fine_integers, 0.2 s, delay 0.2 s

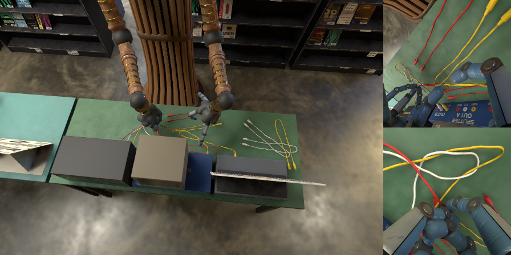R 561 44 850, -4 13 -99, -32 94 14, 0, tips 0 17 152, 9 1 177, 0 -24 111, -10 1 177. L 532 291 911, -8 -43 -90, -15 90 -42, 26, tips 0 22 163, 146 0 158, 0 -23 163, -145 0 158. Base. Camera 1104 346 2061, -41 -7 -91, -11 99 -3
56090,4367,85028,5042,-30774,-2114,0,0,1701,15195,947,79,17657,-6,-2424,11109,-981,70,17651,53174,29137,91113,1894,-29471,6637,2573,0,2233,16317,14581,12,15766,-7,-2300,16287,-14533,24,15798,0,0,0

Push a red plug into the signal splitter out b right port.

53017,217,85284,5006,-30726,-2111,0,0,1872,15255,-118,8,17030,-7,-2571,11310,94,-2,17022,53182,29139,91111,1895,-29477,6628,2572,0,2240,16318,14611,13,15739,-7,-2313,16282,-14562,26,15772,0,1,-1
